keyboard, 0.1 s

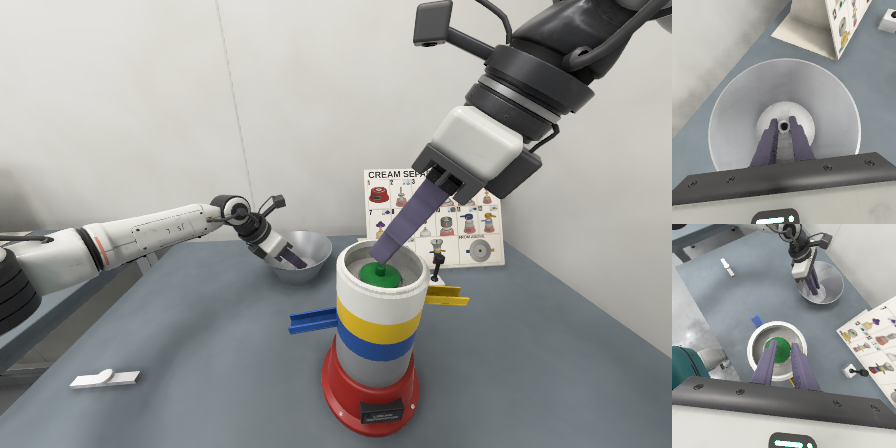R 66 155 239, -37 89 28, 60 0 80, 26. L -107 398 518, 42 82 39, 68 0 -73, 21. Base. Camera 1209, 0 46 89, 100 0 0

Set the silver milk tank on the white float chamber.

R> d14 r6 w15 i1 j1 L> r6 s1 x11
